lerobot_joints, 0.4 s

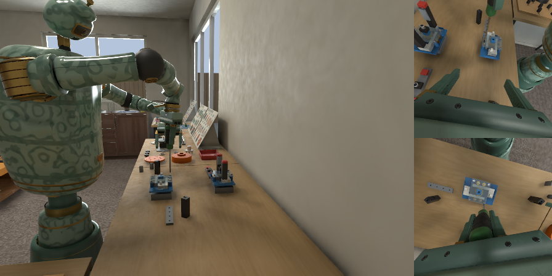R joints 106 -2 -106 84 134 -93 80, 410 65 1000, -9 -4 -100, -50 87 1, 29. L joints 45 71 -56 109 132 -69 -52, 397 242 940, 0 -71 -71, -100 0 0, 100. Torso joints 354. Base. Camera 455 -958 1216, 11 97 -20, 99 -11 1
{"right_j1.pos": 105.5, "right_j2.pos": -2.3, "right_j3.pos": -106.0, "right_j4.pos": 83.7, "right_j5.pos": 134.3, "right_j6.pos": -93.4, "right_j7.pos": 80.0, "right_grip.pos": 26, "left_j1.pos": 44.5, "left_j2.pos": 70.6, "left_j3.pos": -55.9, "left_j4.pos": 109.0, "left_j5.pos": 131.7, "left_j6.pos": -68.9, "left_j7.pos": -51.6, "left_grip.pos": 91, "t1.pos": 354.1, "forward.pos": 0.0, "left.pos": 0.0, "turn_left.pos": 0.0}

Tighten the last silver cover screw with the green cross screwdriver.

{"right_j1.pos": 99.2, "right_j2.pos": -3.0, "right_j3.pos": -98.2, "right_j4.pos": 84.9, "right_j5.pos": 127.9, "right_j6.pos": -106.6, "right_j7.pos": 36.0, "right_grip.pos": 0, "left_j1.pos": 44.5, "left_j2.pos": 70.7, "left_j3.pos": -55.9, "left_j4.pos": 109.0, "left_j5.pos": 131.7, "left_j6.pos": -68.9, "left_j7.pos": -51.7, "left_grip.pos": 91, "t1.pos": 354.1, "forward.pos": 0.1, "left.pos": 0.0, "turn_left.pos": 0.0}
